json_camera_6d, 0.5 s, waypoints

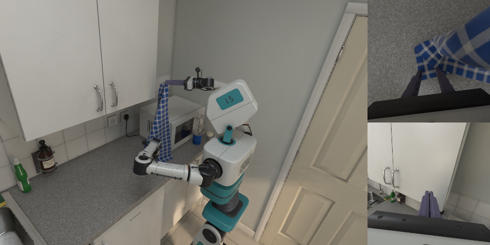R -102 -250 1337, -98 -6 21, 21 -44 87, 2. L -261 328 1487, -32 77 55, 49 -37 79, 46. Camera 1031, 10 -88 -47
{"right": {"position": [-0.102, -0.250, 1.337], "rotation": [-0.040, -0.894, -0.446, 0.210, -0.444, 0.871], "gripper": 0.002}, "left": {"position": [-0.261, 0.328, 1.487], "rotation": [-0.813, -0.524, 0.254, 0.485, -0.369, 0.793], "gripper": 0.046}}

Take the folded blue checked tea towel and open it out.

{"right": {"position": [-0.102, -0.250, 1.337], "rotation": [-0.040, -0.894, -0.446, 0.210, -0.444, 0.871], "gripper": 0.003}, "left": {"position": [-0.262, 0.330, 1.487], "rotation": [-0.813, -0.525, 0.253, 0.486, -0.371, 0.791], "gripper": 0.034}}
